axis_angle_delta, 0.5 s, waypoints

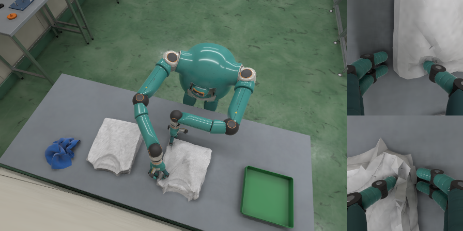R 723 -108 26, 37 18 -91, 1 -98 -19, 30, tips 0 -22 142, 12 25 145, -12 25 144. L 471 -100 25, 23 0 -97, 97 0 23, 54, tips 0 37 146, 12 -35 147, -12 -35 146. Base. Camera 914 26 1218, -45 -13 -88, -29 96 1

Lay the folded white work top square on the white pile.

right position: 0.0 -0.3 -0.4; rotation: -1.00 -0.01 0.00 5.7; gripper: 4.5; thumb: 0.0 -1.1 0.3; index: 0.0 0.5 0.1; middle: 0.0 0.5 0.2
left position: 0.0 0.0 0.0; rotation: 0.05 0.96 0.27 0.1; gripper: 5.4; thumb: 0.0 0.0 -0.1; index: 0.0 0.0 0.0; middle: 0.0 0.0 0.0
base: 0.0 0.0 0.0
